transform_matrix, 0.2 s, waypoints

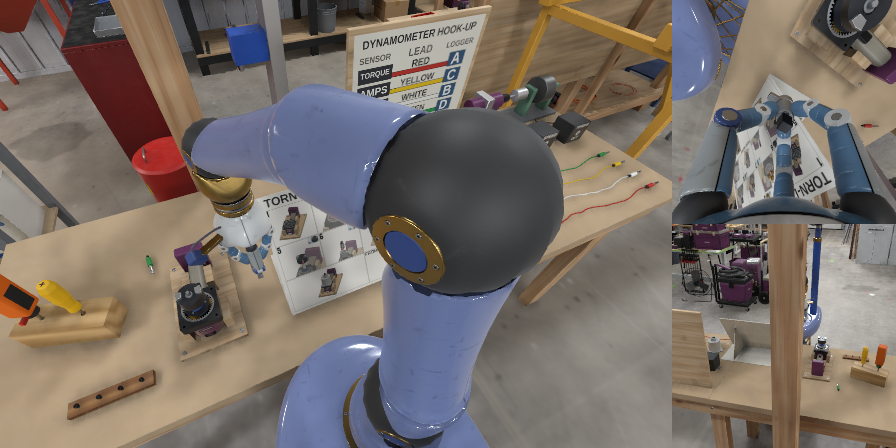R 373 129 237, 0 -1 -100, 100 5 0, 15, tips 0 -16 146, 14 9 146, -12 7 146. Base. Camera 11 121 733, 59 -25 -77, -39 -92 0
matrix: -0.047 0.999 -0.001 0.373 0.999 0.047 -0.012 0.129 -0.012 -0.001 -1.000 0.237; gripper: 0.015; thumb: 0.000 -0.016 0.146; index: 0.014 0.009 0.146; middle: -0.012 0.007 0.146
base: 0.000 0.000 0.000

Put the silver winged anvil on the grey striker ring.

matrix: -0.063 0.998 -0.005 0.387 0.998 0.063 -0.001 0.194 -0.001 -0.005 -1.000 0.231; gripper: 0.000; thumb: 0.000 0.005 0.134; index: -0.012 -0.007 0.127; middle: 0.013 -0.005 0.129
